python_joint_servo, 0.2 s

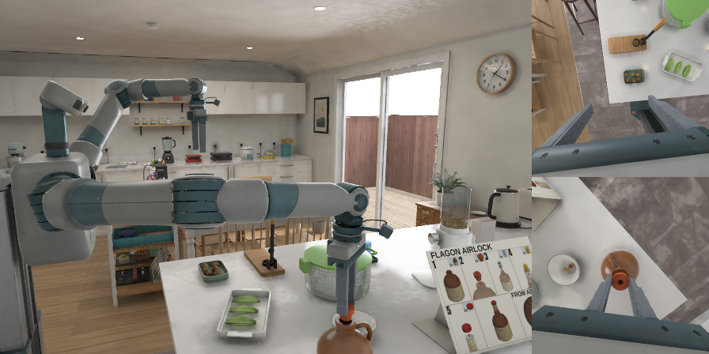R joints 103 53 -112 60 -77 84 -120, 691 -565 231, 0 0 -100, -82 -58 0, 39. L joints -26 142 40 91 135 -90 32, 551 331 538, 0 0 -100, 0 -100 0, 128. Torso joints 853. Base. Camera 207 -1236 680, 38 91 -17, 92 -39 -1
right.servo_j([1.799, 0.923, -1.954, 1.050, -1.350, 1.461, -2.096])
right.gripper.move(0.039)
left.servo_j([-0.454, 2.474, 0.705, 1.592, 2.353, -1.579, 0.551])
left.gripper.move(0.128)
torso.move(0.853)
base.move(0.000, 0.000, 0.000)

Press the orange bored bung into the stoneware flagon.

right.servo_j([1.785, 0.922, -1.954, 1.052, -1.351, 1.447, -2.094])
right.gripper.move(0.030)
